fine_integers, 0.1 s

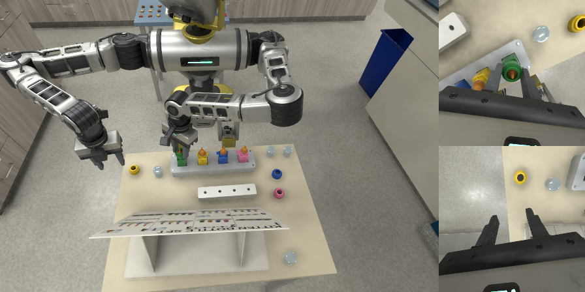R 338 -287 987, 0 0 -100, -20 98 0, 52. L 273 -81 939, 10 -8 -99, -63 -78 0, 35. Base. Camera 747 8 1614, -59 6 -81, 7 100 2
33758,-28684,98668,3134,-31208,40,5235,27261,-8112,93936,29182,-10351,1838,3516,0,0,0

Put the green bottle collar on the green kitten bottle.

33767,-28677,98674,3136,-31210,40,5235,27261,-8107,93780,29178,-10346,1834,2651,3,-1,-2
